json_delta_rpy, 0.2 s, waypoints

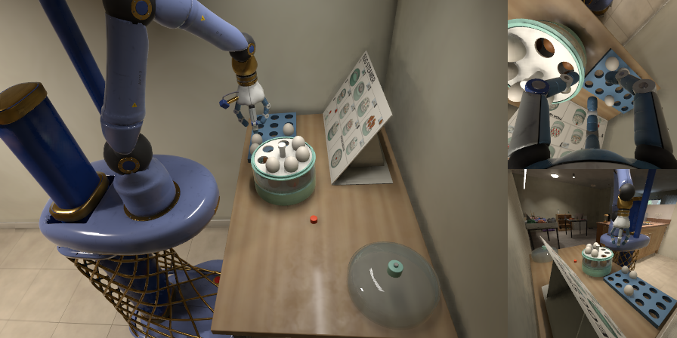R 315 293 198, 0 1 -100, -23 97 1, 46, tips 0 -31 147, 27 15 147, -27 15 147. Base. Camera 518 -543 780, -20 72 -67, 98 15 -13

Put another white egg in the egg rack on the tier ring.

{"arm": {"position": {"x": -24.5, "y": 55.1, "z": -19.4}, "rotation": {"roll": 2.6, "pitch": 0.0, "yaw": 0.1}, "thumb": {"thumb_x": 0.0, "thumb_y": -0.2, "thumb_z": 0.0}, "index": {"index_x": -0.6, "index_y": 0.0, "index_z": -0.1}, "middle": {"middle_x": 0.8, "middle_y": -0.8, "middle_z": -0.1}}, "base": {"forward": 0.1, "left": -0.2, "turn_left": 0.0}}
